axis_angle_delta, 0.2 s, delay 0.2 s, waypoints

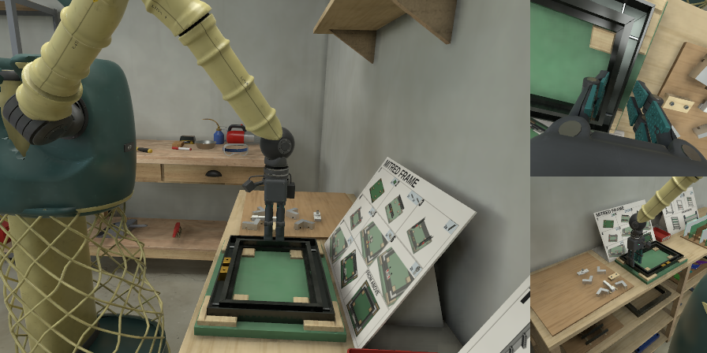R 728 -236 929, 0 0 -100, -11 99 0, 43. Camera 814 -1078 1294, -13 96 -25, 99 14 3

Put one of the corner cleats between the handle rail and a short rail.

position: 3.1 6.5 3.0; rotation: 0.01 -0.01 -1.00 11.0; gripper: 5.4
